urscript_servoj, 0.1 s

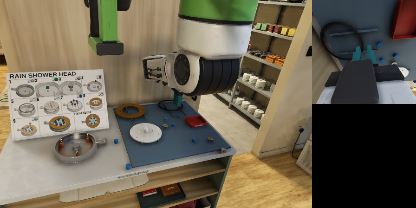R joints 3 71 87 43 -75 -79 44, 875 -311 919, -1 1 -100, -100 2 1, 19. Torso joints 532. Base. Camera -5 287 1463, 78 -41 -47, -43 -90 7
servoj([0.0568, 1.2450, 1.5097, 0.7519, -1.3026, -1.3841, 0.7695])
rq_move(203)
set_torso([0.532])
set_base([0.000, 0.000, 0.0000])

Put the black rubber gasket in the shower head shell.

servoj([0.0552, 1.2408, 1.5064, 0.7520, -1.3005, -1.3755, 0.7629])
set_base([0.000, 0.000, -0.0005])
